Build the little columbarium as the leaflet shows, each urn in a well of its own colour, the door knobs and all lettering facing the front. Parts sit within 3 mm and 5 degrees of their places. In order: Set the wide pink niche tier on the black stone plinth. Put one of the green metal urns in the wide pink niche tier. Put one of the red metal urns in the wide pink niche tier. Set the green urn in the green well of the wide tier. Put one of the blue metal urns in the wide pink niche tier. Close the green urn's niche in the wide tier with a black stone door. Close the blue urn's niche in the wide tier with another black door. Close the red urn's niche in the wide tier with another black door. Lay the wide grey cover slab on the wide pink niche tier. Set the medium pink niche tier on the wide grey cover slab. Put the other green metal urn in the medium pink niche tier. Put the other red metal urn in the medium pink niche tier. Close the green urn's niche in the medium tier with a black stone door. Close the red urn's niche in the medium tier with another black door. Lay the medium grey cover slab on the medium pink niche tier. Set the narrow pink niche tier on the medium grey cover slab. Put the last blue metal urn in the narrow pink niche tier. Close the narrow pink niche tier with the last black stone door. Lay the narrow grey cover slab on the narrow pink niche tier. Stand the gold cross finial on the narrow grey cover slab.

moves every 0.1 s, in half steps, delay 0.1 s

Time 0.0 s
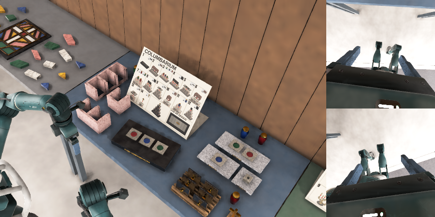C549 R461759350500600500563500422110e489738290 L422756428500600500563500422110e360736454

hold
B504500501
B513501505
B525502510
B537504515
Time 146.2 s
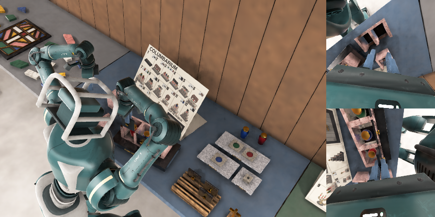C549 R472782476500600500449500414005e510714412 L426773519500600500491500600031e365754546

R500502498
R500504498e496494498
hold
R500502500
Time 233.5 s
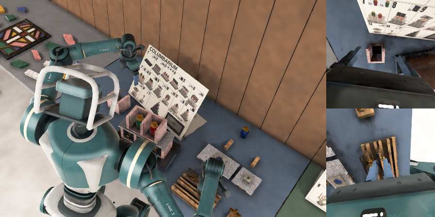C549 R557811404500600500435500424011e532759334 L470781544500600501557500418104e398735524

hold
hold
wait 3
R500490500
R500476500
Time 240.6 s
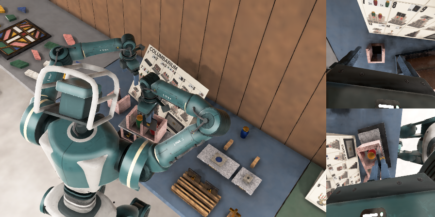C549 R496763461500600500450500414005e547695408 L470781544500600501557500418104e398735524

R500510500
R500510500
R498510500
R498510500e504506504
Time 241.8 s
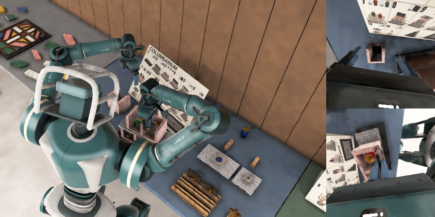C549 R496770462500600500449500414005e548696410 L470781544500600501557500418104e398735524

R502510500e513516511
R502510502
R500512500
R500512500
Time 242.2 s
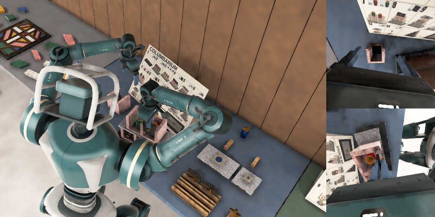C549 R496772462500600500449500414005e550699412 L470781544500600501557500418104e398735524

R500510500
R500510500
R500510500
R500510500
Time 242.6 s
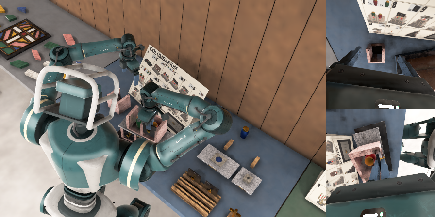C549 R496775462500600500450500414005e550699413 L470781544500600501557500418104e398735524

R500510500
R500512500
R500512498
R500512498e506508506
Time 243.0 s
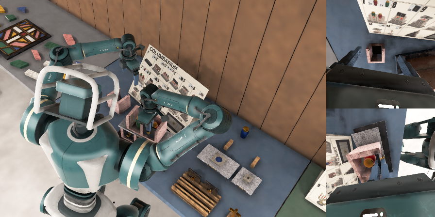C549 R496777462500600500450500414005e550699414 L470781544500600501557500418104e398735524

R500512500e509514511
R500512500e509516513
R500500500e500500500
hold
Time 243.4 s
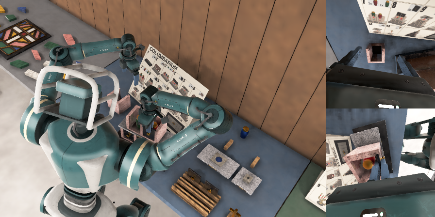C549 R496779461500600500450500414005e552702416 L470781544500600501557500418104e398735524

hold
hold
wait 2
R500500500500500500514
R500500500500500500511
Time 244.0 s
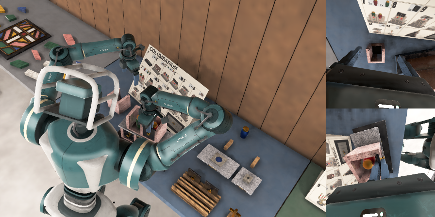C549 R496779461500600500450500414005e551701416 L470781544500600501557500418104e398735524

hold
hold
hold
R500492500
R500482500
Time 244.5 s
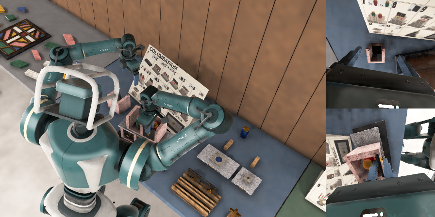C549 R496779461500600500450500414016e551701416 L470781544500600501557500418104e398735524

R500462500
R502444500
R506432496
R511428491
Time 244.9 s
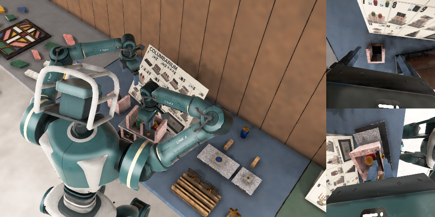C549 R496771461500600500449500414016e551699412 L470781544500600501557500418104e398735524

R527438483500502500500
R546454472500504500505e525524449
R556472465500504500500
R562484463500506500500
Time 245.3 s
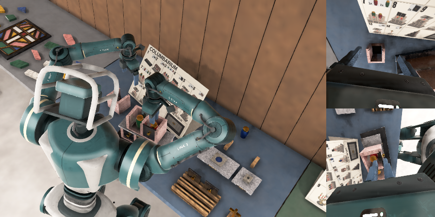C549 R502758458500600501448500414020e553701402 L470781544500600501557500418104e398735524

R564490461498506498500
R564492461498504498500
R564494459498504498500
R564496457498506498503
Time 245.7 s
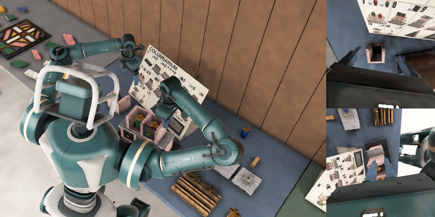C549 R516755449500600501445500416021e560711389 L470781544500600501557500418104e398735524

R563502455500506498500e520574455
R561508453500506500496
R548512461
R529510476498502498500
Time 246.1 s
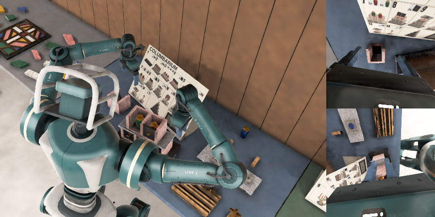C549 R530755439499600501442500419020e564728378 L470781544500600501557500418104e398735524

R517508485
R515506487
R517508485500502500500
R517508485e495514480
